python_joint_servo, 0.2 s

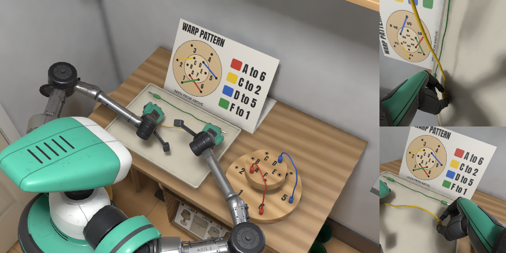R joints 96 41 -83 111 -121 60 -108, 543 9 74, -6 34 -94, 98 19 0, 1, tips 15 35 124, 16 58 125, 7 45 63, -10 43 56, -22 42 51. L joints 111 48 -113 123 42 -105 71, 490 256 22, -10 65 -75, -99 -15 0, 2, tips 15 -35 124, 16 -59 126, 6 -44 69, -9 -40 61, -21 -39 55. Torso joints 157. Base. Camera -52 -639 1356, 38 45 -80, 72 -69 -5
right.servo_j([1.673, 0.709, -1.455, 1.945, -2.114, 1.054, -1.878])
right.gripper.move(0.001)
right.move_thumb(0.015, 0.035, 0.124)
right.move_index(0.016, 0.058, 0.125)
right.move_middle(0.007, 0.045, 0.063)
right.move_ring(-0.010, 0.043, 0.056)
right.move_little(-0.022, 0.042, 0.051)
left.servo_j([1.942, 0.830, -1.977, 2.143, 0.729, -1.824, 1.232])
left.gripper.move(0.002)
left.move_thumb(0.015, -0.035, 0.124)
left.move_index(0.016, -0.059, 0.126)
left.move_middle(0.006, -0.044, 0.069)
left.move_ring(-0.009, -0.040, 0.061)
left.move_little(-0.021, -0.039, 0.055)
torso.move(0.157)
base.move(0.000, 0.000, 0.000)

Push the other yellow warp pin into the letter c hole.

right.servo_j([1.674, 0.707, -1.454, 1.948, -2.115, 1.057, -1.874])
right.gripper.move(0.000)
right.move_thumb(0.019, 0.062, 0.112)
right.move_index(0.021, 0.032, 0.113)
right.move_middle(0.006, 0.045, 0.063)
left.servo_j([1.947, 0.839, -1.969, 2.148, 0.737, -1.821, 1.227])
left.gripper.move(0.000)
left.move_thumb(0.016, -0.047, 0.120)
left.move_index(0.018, -0.046, 0.121)
left.move_middle(0.006, -0.044, 0.066)
left.move_ring(-0.010, -0.040, 0.059)
left.move_little(-0.021, -0.039, 0.053)
